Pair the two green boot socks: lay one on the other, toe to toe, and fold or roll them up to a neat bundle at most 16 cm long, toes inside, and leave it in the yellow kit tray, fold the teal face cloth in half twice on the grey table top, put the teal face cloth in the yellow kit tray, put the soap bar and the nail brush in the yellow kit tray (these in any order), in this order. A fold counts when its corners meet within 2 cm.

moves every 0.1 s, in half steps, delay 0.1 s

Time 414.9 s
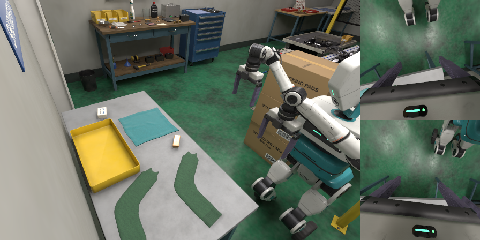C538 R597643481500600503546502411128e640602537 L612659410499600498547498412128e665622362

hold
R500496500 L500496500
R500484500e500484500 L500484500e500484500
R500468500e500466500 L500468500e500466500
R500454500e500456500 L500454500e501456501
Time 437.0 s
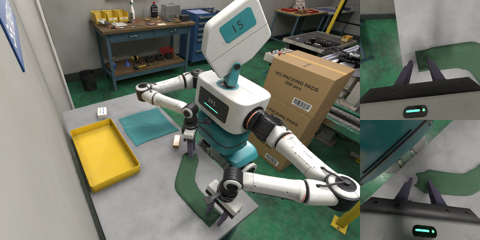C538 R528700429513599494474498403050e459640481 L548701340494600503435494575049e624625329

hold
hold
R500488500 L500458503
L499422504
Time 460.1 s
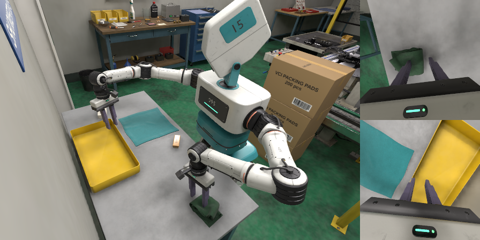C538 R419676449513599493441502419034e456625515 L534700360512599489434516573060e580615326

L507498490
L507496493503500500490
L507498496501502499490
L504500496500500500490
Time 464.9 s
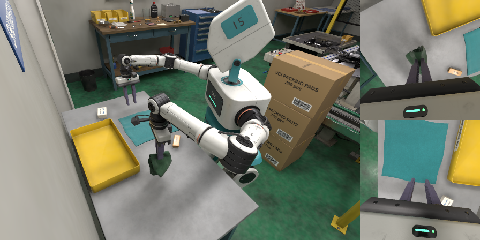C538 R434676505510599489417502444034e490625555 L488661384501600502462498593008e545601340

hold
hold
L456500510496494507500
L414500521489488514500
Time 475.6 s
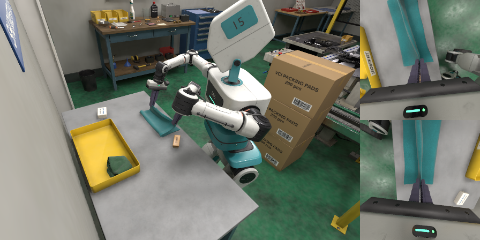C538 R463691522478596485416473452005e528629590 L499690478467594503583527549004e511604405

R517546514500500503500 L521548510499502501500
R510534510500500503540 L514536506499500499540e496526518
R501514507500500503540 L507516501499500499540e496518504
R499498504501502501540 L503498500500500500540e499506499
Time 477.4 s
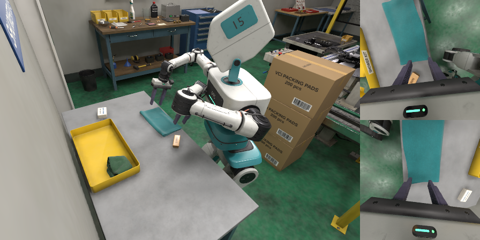C538 R469688526476596486414472457055e537627593 L506687478467594503583528548054e510606407

R489500500500536489500 L511492391501498490500
R490500499499538490500 L513494391503496489500
R490502499497536489500 L515494390501496487500
R490502499497536489500 L513492388501498487500
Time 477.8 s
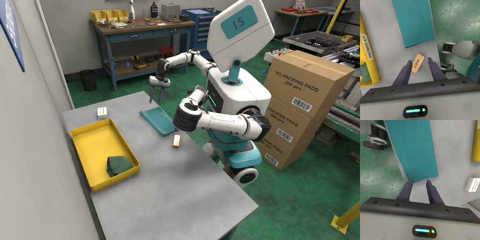C538 R466686526481598490404479480044e530628591 L508683455473596506584520551054e513606381

R490502499499536490500 L512492390503498489500
R490502499499536490500 L515492390503496489500
R490502499497536489500e473496487 L512494390501496487500e597514385
R492502497497536489500 L512494390501496487500
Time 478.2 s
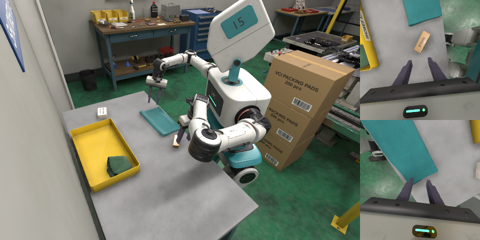C538 R463686526487599493401487508044e524630588 L511682431481598508584512553054e527609352

R492500497499536490500 L512492390501498487500
R492502497497534489500 L512490390501498487500
R490502499497534489500 L512490390503496489500
R489502497499536490500 L512492398501496490500
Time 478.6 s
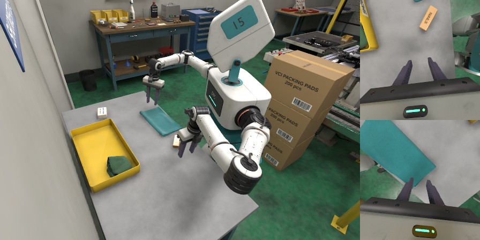C538 R461687526494600493406496535044e519629585 L514680407490599510584503555054e553615331

R492500497499536490500 L507496436
R492502497497536489500 L502498476499500496500
R490502499497536489500
R490502496497536489500
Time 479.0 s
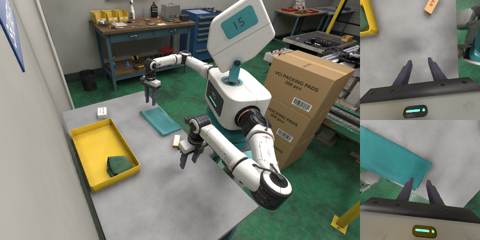C538 R459687525500600492419505559044e515630582 L516679392495599512583498556054e569619325

R492500494497536489500
R492502497499532490500
R494502497500520494500
hold
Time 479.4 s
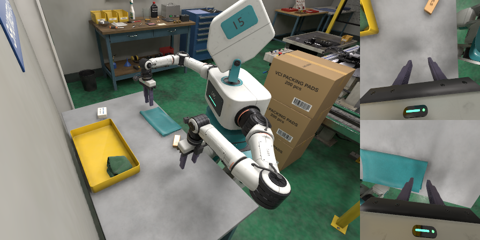C538 R457688525506599490439512578044e511630580 L515679392495599511583498556054e568619325

hold
hold
R524508470503500503540
R548518438506500506540
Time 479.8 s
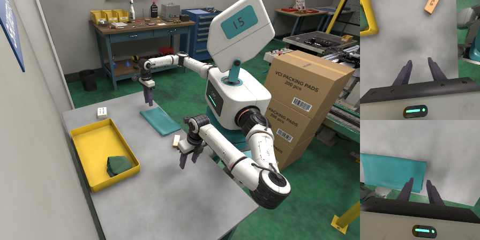C538 R456688525507599490441512580044e511630579 L515679392495599511583498556054e568619325

R558522425507500504540
R557522427507500504540e473504476
R556522428507500504540e469504472
R551522435504498504540e469506469
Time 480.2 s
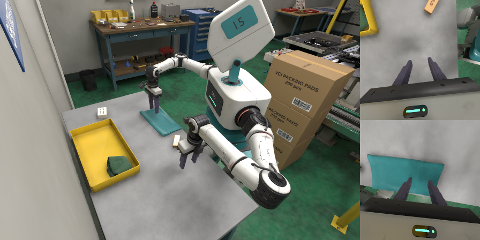C538 R468692510503600495441506581066e507632576 L515679392495599511583498556054e568619325

R534528458503498503540
R516532482500500500540
R506528492499500499540 L499500501
R500520497499500499537
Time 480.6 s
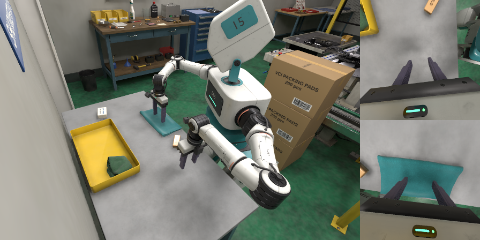C538 R476698501500600498440502580091e502634571 L515679392495599511583498556054e568619325

R497512497
R494506494500500500500
R494504491
R493502490
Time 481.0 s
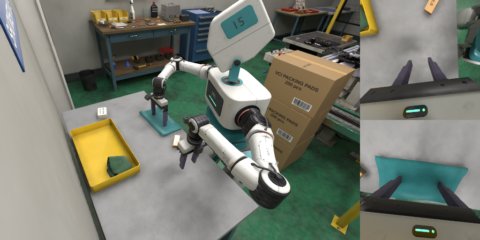C538 R475701500501600498441503580128e502635570 L515679392495599511583498556054e568619326

R492500491
R492500491
R494500494
hold
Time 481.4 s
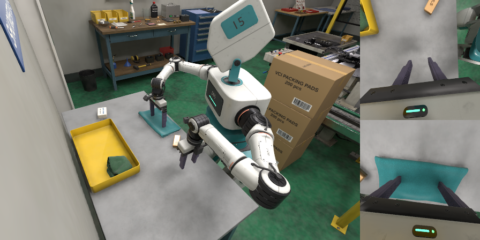C538 R474701498501600498441503580128e500636569 L515679392495599511583498556054e568619326

hold
R497470508499492501490 L494502542500500503477
R496442518499482501490 L488506588499498504500e406468533
R496442527497474503460 L488508605499498504500
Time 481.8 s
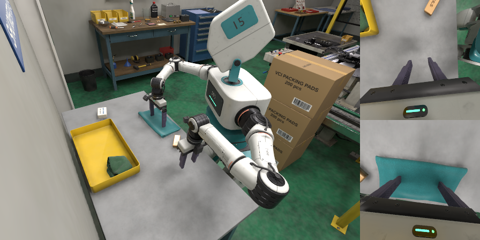C538 R473699498501600497439502579128e500635569 L515679396494599512583498556054e564618326

R493458530497468503460 L489510603499498504500
R494470528497464503460 L491510602499498504500
R496482527497464503460 L489510603499498504500
R498492527497464503460 L488510605501498504500
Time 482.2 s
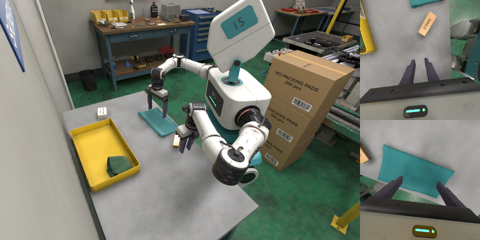C538 R472689504499600495422502562118e505631574 L512681418491599509582502557031e539611340

R500498525497464503460 L487510603501498504500e420484598
R500500525499464504460 L488508602501498504500e433480603
R498500527499466504460 L489508603500498506500e441486606
R498500524497466503460 L488508602
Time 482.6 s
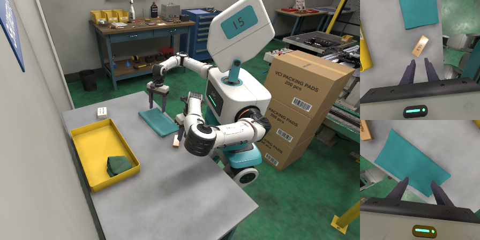C538 R472687509498600493408501538078e511630580 L510683441488599508581505559031e520607363

R500500523496464504460 L488508602500498506500
R498500524496464504478 L488510602
R500500525497464503500 L487510603500500506500
R500500525497464503500 L485508602500498506500
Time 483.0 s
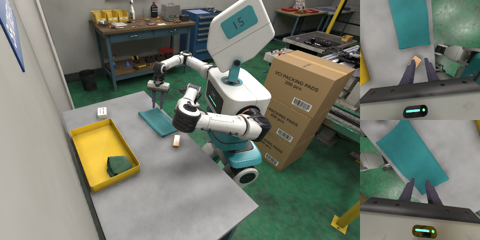C538 R472687514497599489401499512038e517630584 L508685464485599507580508560031e511607388

R498500524497466503500 L488508593
R498500524497466503500 L493504558
R500500525497464503500
R501498524499464504500 L497500500
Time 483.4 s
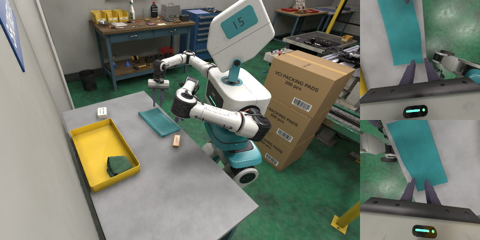C538 R472687519498599487401497486032e523630587 L506687482483598505579510561031e509609407

R500498523497464506500 L499500499501500501500
R498498524496464504500
R500498525497464503500
R500500525497464503500
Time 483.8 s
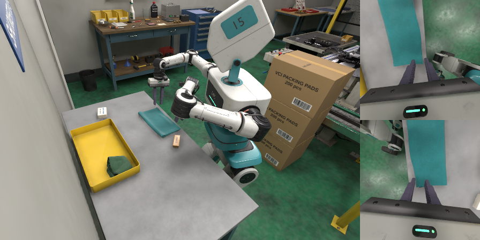C538 R473687524499599484409493459032e528629590 L505687482482598506579510561031e509609407

R501500521497468503500
R500500514499480501500
hold
hold
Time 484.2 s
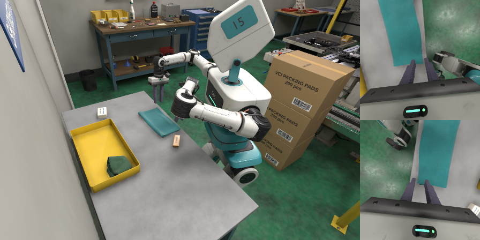C538 R473687529501598482421490440032e531628591 L505687482482598506579510561031e509609407

hold
R500528500 L500528500
R499556499 L500556503
R497562500 L500560503
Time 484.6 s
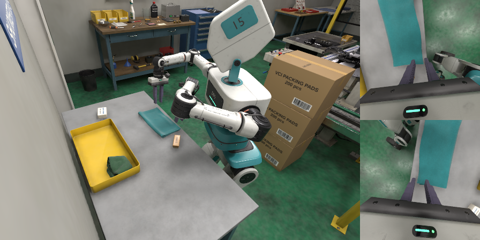C538 R473689528501598482421490440032e531629591 L505689482482598506579510561031e509610407

R497550500 L500548500
R499536499 L501536499
R499524499501500501500 L500524500
R499512499 L496510499
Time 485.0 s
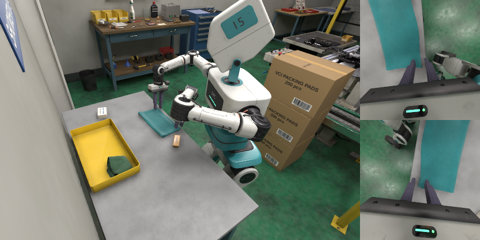C538 R473700528502598482421490440032e531630591 L505700483482598506579510561031e508615409

R496502496500500500489 L493502496500500500490
R493498496 L492500494
R492498494500500500479 L492500494500500500479
R490500493 L492498494
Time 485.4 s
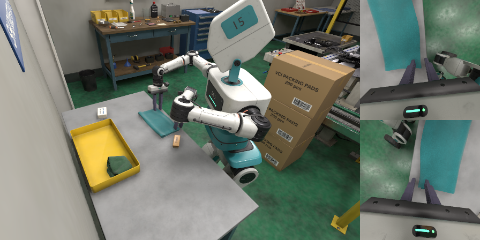C538 R472701528501598482421490440032e530631590 L504701482482598506579510560031e508616408

R490500493500500500469 L492498494500500500475
L494500494
R497500497 L496500496
R499500499
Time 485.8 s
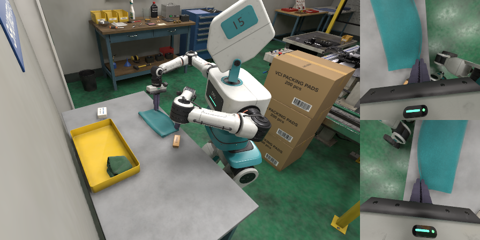C538 R470701526501598482421490440003e528631590 L503701481482598506579510561002e508616407

R499498499 L499498499
R494480497 L494480497
R489460491e489490497 L490460493
R482446484 L482448487
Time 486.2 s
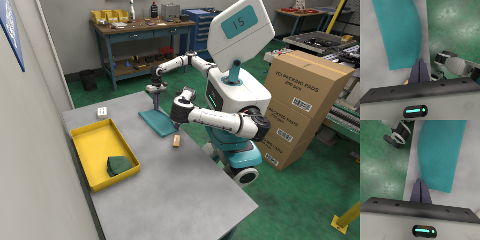C538 R469699526501598482421490440003e527631589 L502699480482598506579511560002e508615406

R476442481 L476444481
R469446477500500500500 L469444477
R465452473 L465452473
R459470470 L459472470
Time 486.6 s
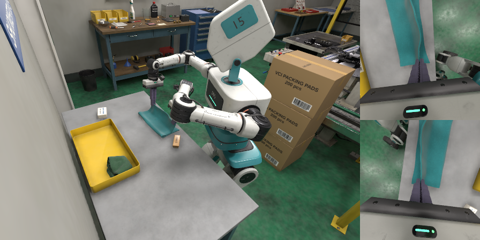C538 R464687522501598482421490440003e521630586 L497687476482598506579510560002e509609400

R459490470 L461492469
R475500480 L475502480
hold
hold
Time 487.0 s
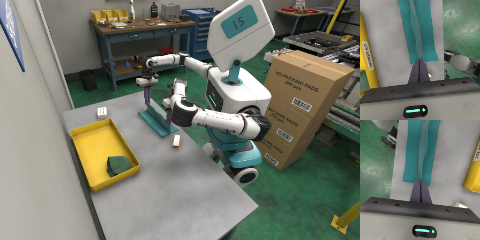C538 R457684516502598482421491440003e512630581 L489684471483598506579510560002e509608393

hold
hold
hold
L500498500
